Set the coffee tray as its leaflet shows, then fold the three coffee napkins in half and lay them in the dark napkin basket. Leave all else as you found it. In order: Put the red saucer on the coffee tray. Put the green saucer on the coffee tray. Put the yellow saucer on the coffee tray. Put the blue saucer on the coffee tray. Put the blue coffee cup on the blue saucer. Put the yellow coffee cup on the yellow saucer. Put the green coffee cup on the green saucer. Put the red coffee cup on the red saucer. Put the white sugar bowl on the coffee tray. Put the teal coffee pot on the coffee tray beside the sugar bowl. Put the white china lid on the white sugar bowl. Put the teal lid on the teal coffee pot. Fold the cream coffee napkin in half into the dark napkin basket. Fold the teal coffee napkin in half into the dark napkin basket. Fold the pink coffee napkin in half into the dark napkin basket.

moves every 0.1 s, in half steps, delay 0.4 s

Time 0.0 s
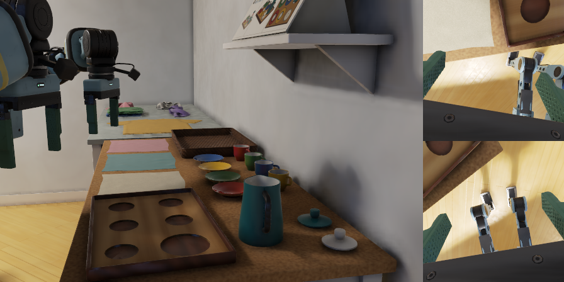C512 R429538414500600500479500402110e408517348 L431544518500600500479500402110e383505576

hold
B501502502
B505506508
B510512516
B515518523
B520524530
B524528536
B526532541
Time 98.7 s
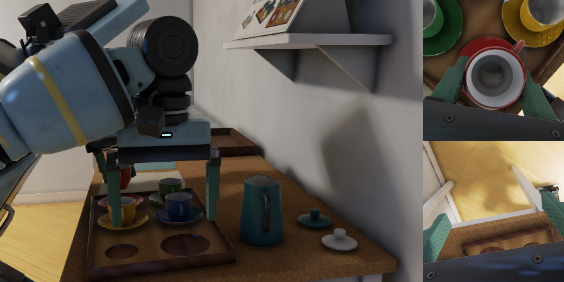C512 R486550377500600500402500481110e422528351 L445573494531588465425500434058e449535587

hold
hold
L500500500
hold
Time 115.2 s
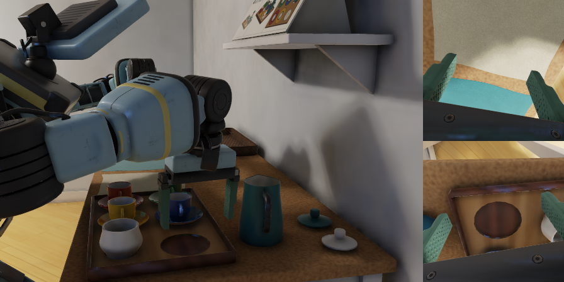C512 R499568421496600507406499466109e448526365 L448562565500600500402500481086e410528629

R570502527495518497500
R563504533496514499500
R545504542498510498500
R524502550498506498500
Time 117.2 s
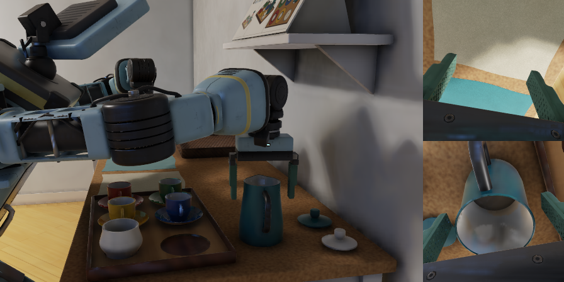C512 R527569457500600500400500495109e474523402 L449562565500600500402500481086e410528629

R500500500500500500460
R500500500500500500460
R502500500500500500460
R500500500500500500490
R500500500500500500490
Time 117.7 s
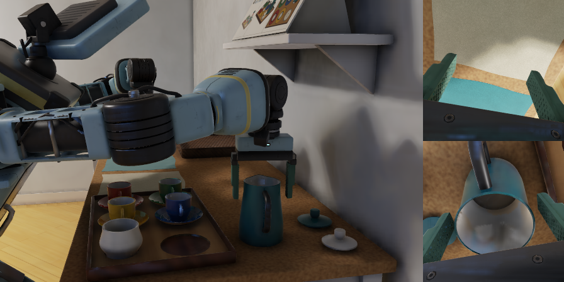C512 R527569457500600500400500495086e474523402 L449562565500600500402500481086e410528629

R500500500500500500490
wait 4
R500490500
R496478499
R489472498
R483472497
R478474494
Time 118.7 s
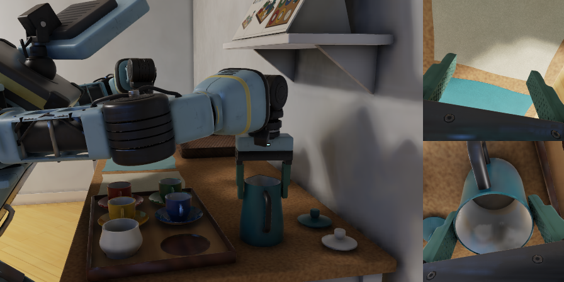C512 R527569457500600500400500495081e474523402 L449562565500600500402500481086e410528629

R474476493
R463482487500498500500
R454488482500494500500
R445494480500490500500e478496457
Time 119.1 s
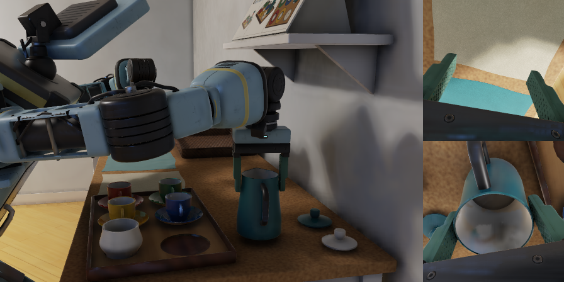C512 R525564456500600500400500495081e473521399 L449562565500600500402500481086e410528629

R441498479500490502500e475498456
R441498477500490502500e473502454
R441496477500490500500e474498460
R441494477500490500500
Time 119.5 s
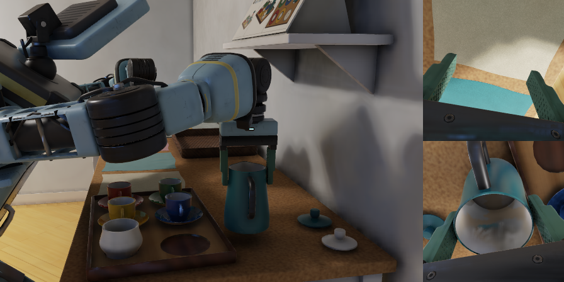C512 R516561453500600500400500492081e469520392 L449562565500600500402500481086e410528629

R443496476500490500500
R444496476500490502500
R444498476498490502500
R453504480498492500500
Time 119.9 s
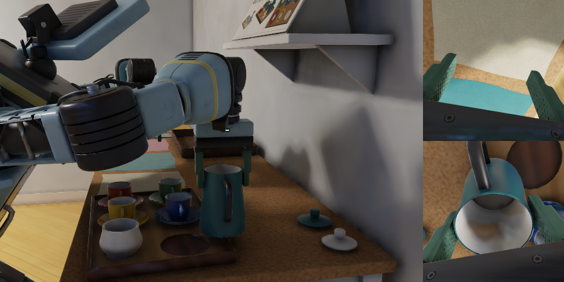C512 R503561448501600500401501484081e463520382 L449562565500600500402500481086e410528629

R467510488500494500500
R483516495
R494516499
R500510500
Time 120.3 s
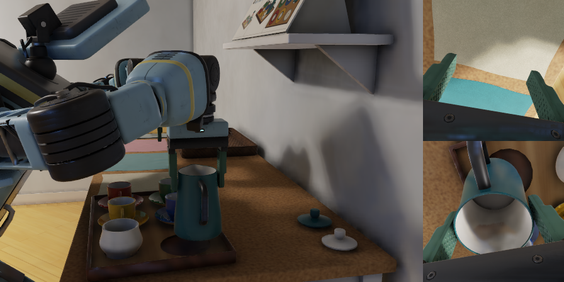C512 R491560443500600500403500477081e457521375 L449562565500600500402500481086e410528629

hold
hold
hold
R500504500
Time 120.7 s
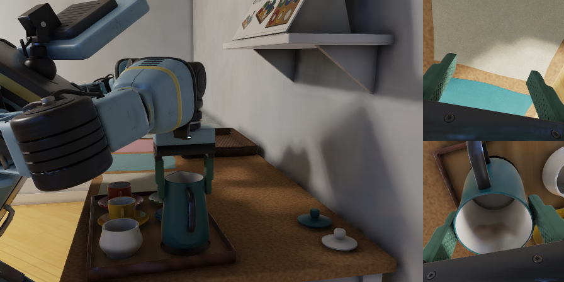C512 R488564442500600500403500475081e456523373 L449562565500600500402500481086e410528629

R500508502
R498510502
R498510502
R498510502
R500508502
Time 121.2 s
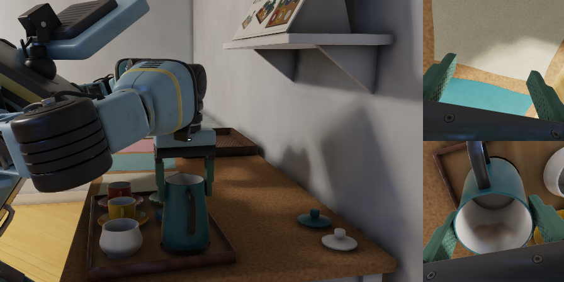C512 R488564442500600501403500475081e456523373 L449562565500600500402500481086e410528629

hold
R500500500
hold
hold
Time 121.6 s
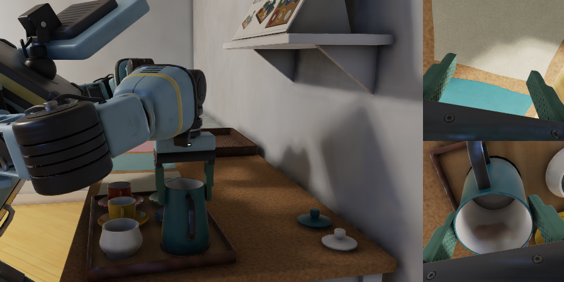C512 R488567443500600500403500475081e457524373 L449562565500600500402500481086e410528629

R500500500500500500523
hold
hold
hold
hold
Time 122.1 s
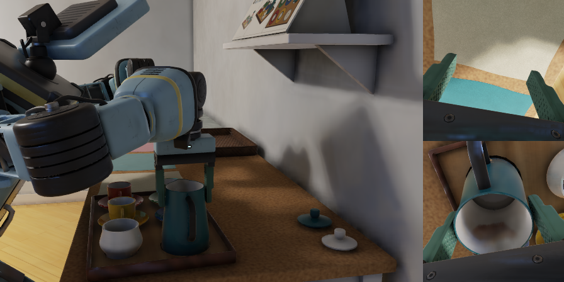C512 R488567443500600500403500475089e457524373 L449562565500600500402500481086e410528629

hold
R500484500
R500468500
R500458500e501478506
R502456502500502500503e501476506
R513462504502510500500
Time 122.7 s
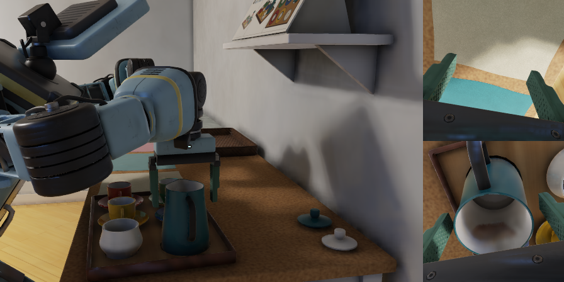C512 R488567443500600500403500475104e457524373 L449562565500600500402500481086e410528629

R527472503506518499491
R544482504508526498500
R552494504510532500490
R554500506510534500500
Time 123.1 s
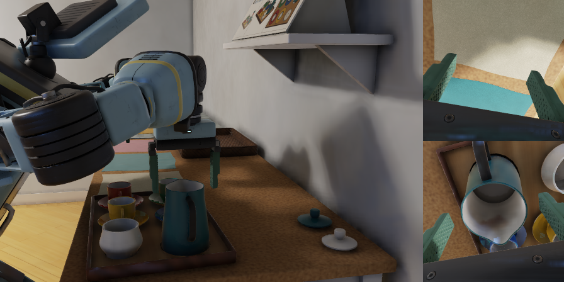C512 R488558443500600501403500477107e457520375 L448562565500600500402500481086e410528629

R556502506510536498496
R558502505511536496500
R556500504512536498496
R556500506510534498500e508498511
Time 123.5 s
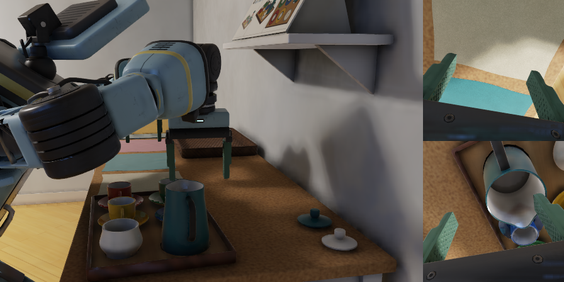C512 R498555444501600507400501497092e459520377 L449562565500600500402500481086e410528629

R556502506510534498496e509494513
R554504504509534496500
R552506504509534496496
R550510505509532496500
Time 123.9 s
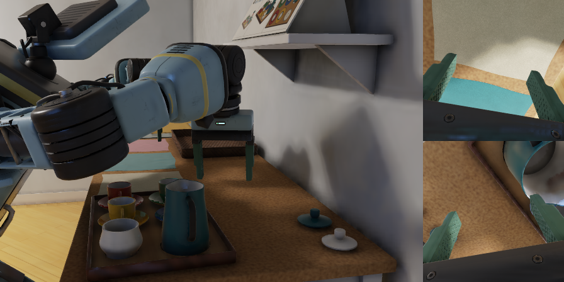C512 R509555445504599514402501521084e461521378 L449562565500600500402500481086e410528629

R547516503507530495496
R547520503505530493500
R547522501503528493496
R545522502503528493500
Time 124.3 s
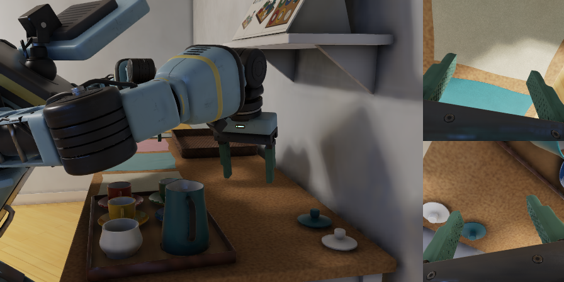C512 R522556446511597519412500548076e464521382 L448562565500600500402500481086e410528629

R545524502505528493497
R545524500505528493500
R542524498503526493496
R542524498503526493500
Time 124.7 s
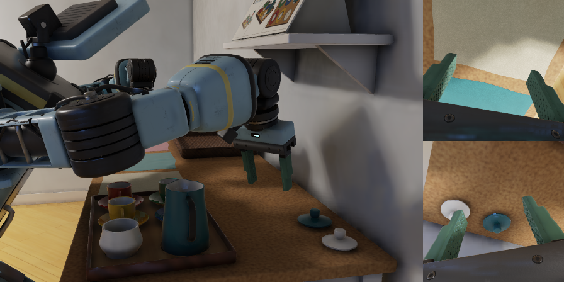C512 R532561447519596519425502566068e466523385 L449562565500600500402500481086e410528629

R544524498505528495497
R545524500505528495500
R545524502505528493496
R547524501503528493500
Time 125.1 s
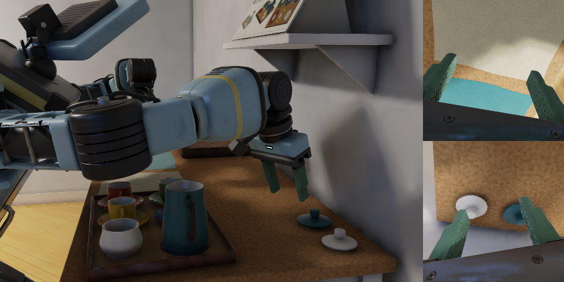C512 R541566447527595517440503580061e468525388 L449562565500600500402500481086e410528629

R545524502503528493497e513502528
R543522502505526493500
R538518499505524493500
R528518499503518495500
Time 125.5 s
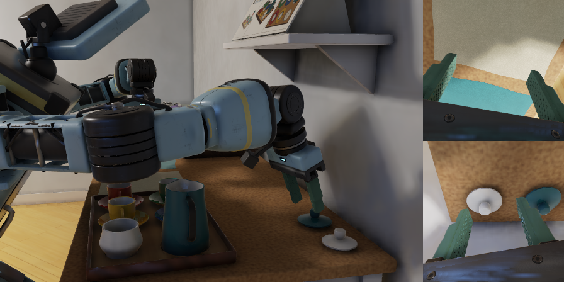C512 R551571447535593514459502591054e471527394 L449562565500600500402500481086e410528629

R520512500502512498500
R511504502500508498500
R502500502500502500503
R500500500500500500500
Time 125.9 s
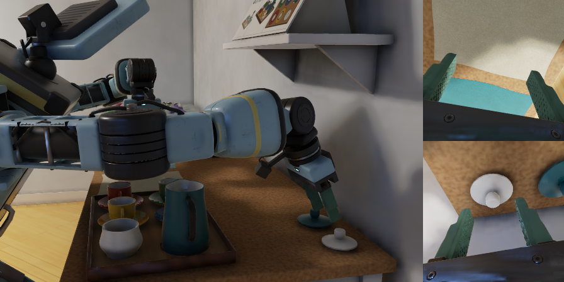C512 R560576447541591510477500597051e474529399 L449562565500600500402500481086e410528629

R500500500500500500495
hold
hold
R500500500
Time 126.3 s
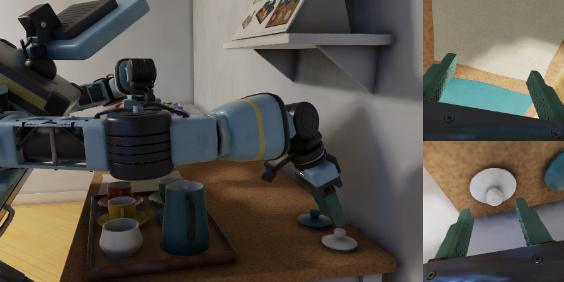C512 R562577447541591508481500598054e475529401 L448562565500600500402500481086e410528629

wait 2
R504510501
R509520502
R511524502
R511524502
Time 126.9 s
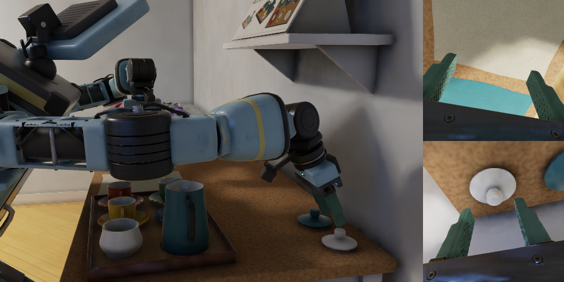C512 R562577447542591508481500598050e475529401 L449562565500600500402500481086e410528629

R511524502
R511526504
R511524502
R511518502
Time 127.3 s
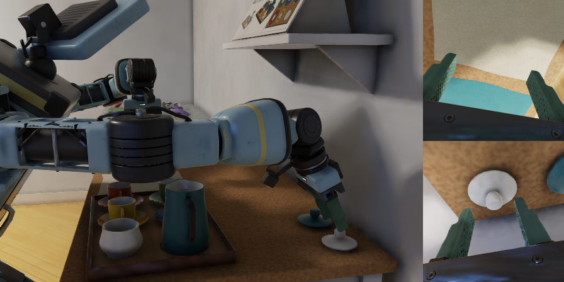C512 R564581447541591508481500598050e476531403 L449562565500600500402500481086e410528629

R506510501
hold
hold
hold
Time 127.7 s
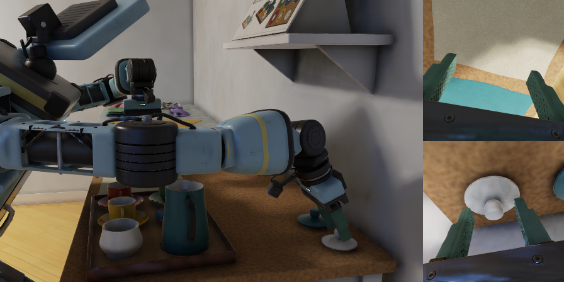C512 R566586448541591508481500598050e476533405 L449562565500600500402500481086e410528629

R500500500500500500496
hold
R500500500500500500496
hold
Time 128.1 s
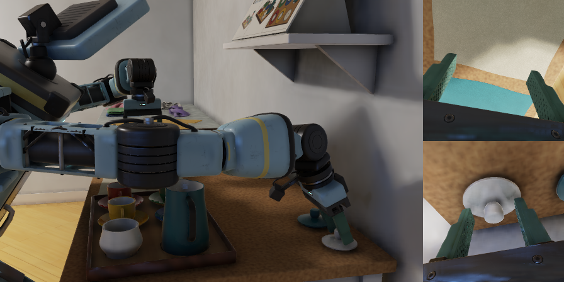C512 R567587448542591508481500598050e477534406 L449562565500600500402500481086e410528629

R500500500500500500496
hold
R500500500500500500496
hold
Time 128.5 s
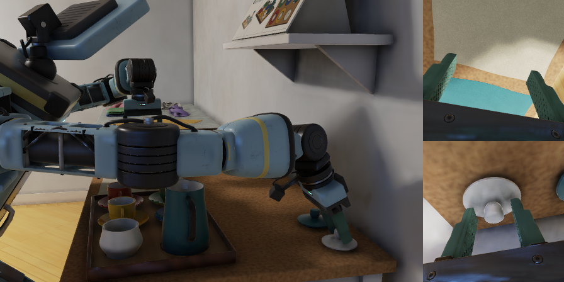C512 R567587448542591508481500598042e477534406 L449562565500600500402500481086e410528629

R500500500500500500496
hold
R500500500500500500496
hold
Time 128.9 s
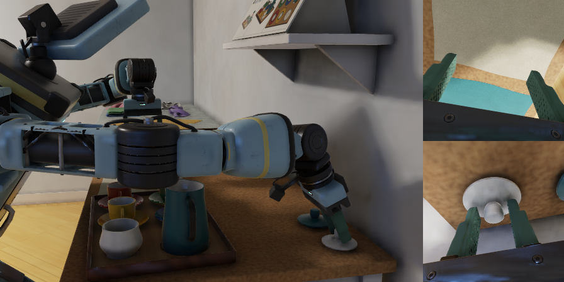C512 R567587448542591508481500598034e477534406 L449562565500600500402500481086e410528629

R500500500500500500496
hold
R500500500500500500496
hold
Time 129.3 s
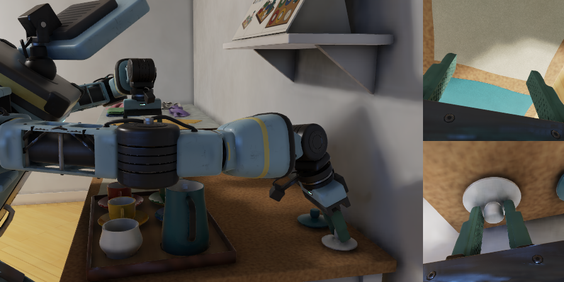C512 R567587448542591508481500598026e477534406 L449562565500600500402500481086e410528629

R500500500500500500496
hold
R500500500500500500496
hold
R500500500500500500505
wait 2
R496486499
R489470498
R483454495
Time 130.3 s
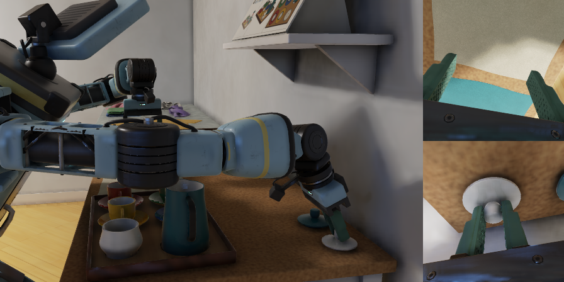C512 R567587448542591508481500598020e477534406 L449562565500600500402500481086e410528629

R478448492500498500500
R466450482500490500500
R454458472500480500500
R447472459500472500500
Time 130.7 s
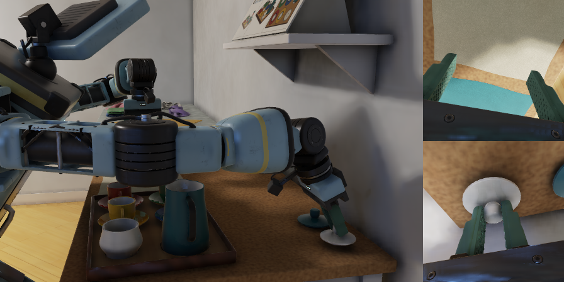C512 R565582447542591508481500598020e476531403 L449562565500600500402500481086e410528629

R444484452500468502500
R441490446500464502500
R438492445500462502500
R438490445500464500500
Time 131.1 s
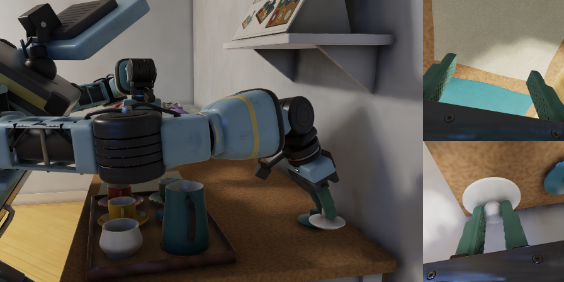C512 R556573442541590513468501595020e470528391 L449562565500600500402500481086e410528629

R441488446502464500500e446498439
R441490446500462502500 Le500500500
R439490447500464502500
R440488450500464500500
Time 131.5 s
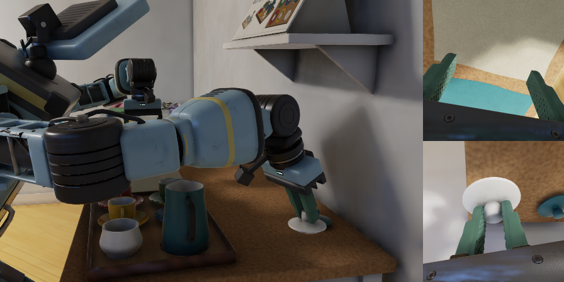C512 R543570430536590523445501583020e459529375 L449562565500600500402500481086e410528629

R438494453500464502500
R436492463500464502500
R432494472500464500500
R427494479500464500500
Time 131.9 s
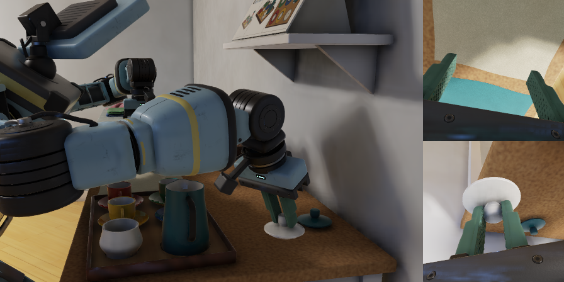C512 R531568420529590531426500568020e450528367 L449562565500600500402500481086e410528629

R425494482500464502500
R426494486500464502500
R426494488500464502500
R426494488500464500500
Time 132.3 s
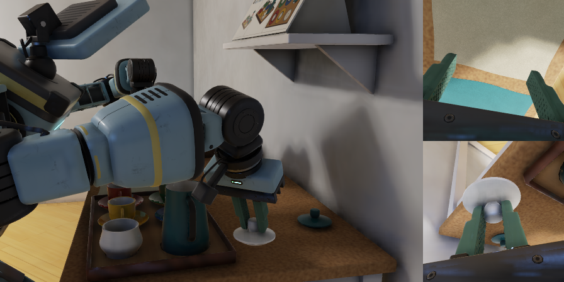C512 R515566412519590538409501542020e436530357 L449562565500600500402500481086e410528629

R426494488500464500500
R426494488500464502500
R425496490500464502500
R424498496500466502500
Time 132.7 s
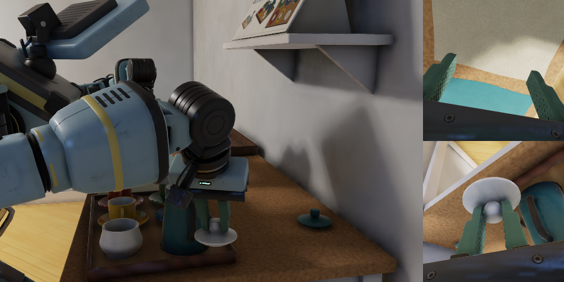C512 R500565409509590542402500520020e429531354 L449562565500600500402500481086e410528629

R423498504500468500500
R432498525500472500500
R442498546500480502500
R454500556500488502500
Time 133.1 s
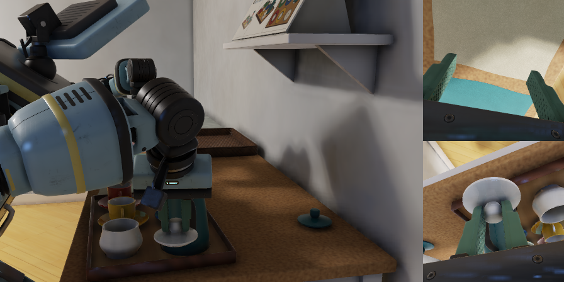C512 R482564407496590543400500490020e417531350 L449562565500600500402500481086e410528629

R462502558500492500500
R465502560500494500500
R467502561500494500500
R469500561500494502500
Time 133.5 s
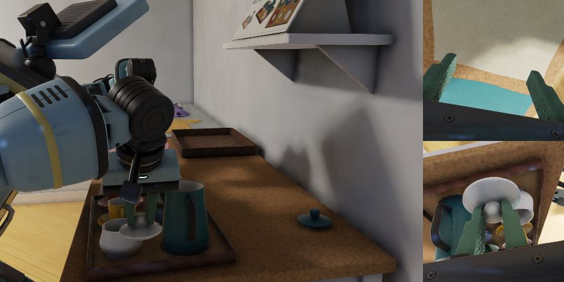C512 R470564413489591541403500475020e413531349 L448562565500600500402500481086e410528629

R470502559500494502500
R476508547502496500500
R482514534502498500500
R489518516
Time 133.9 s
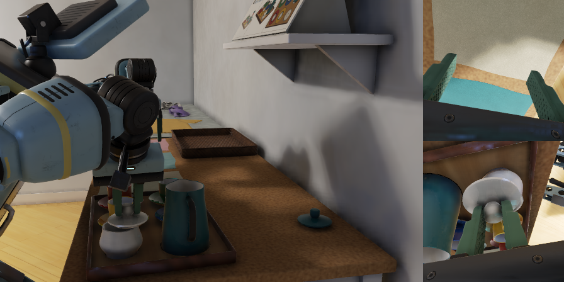C512 R462565428487591540405500470020e418531350 L448562565500600500402500481086e410528629

R497518505500498500500
R500510500
hold
hold
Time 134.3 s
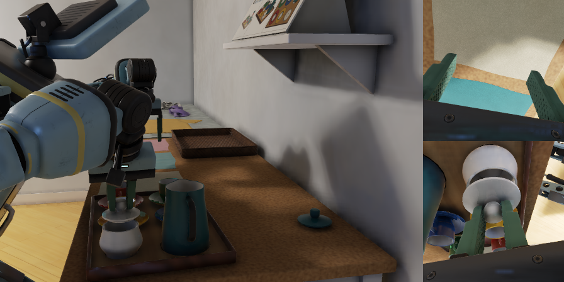C512 R458567436486590540405500468020e422531351 L449562565500600500402500481086e410528629

R500504500
R502510498
R500512498
R500512498
R500512498
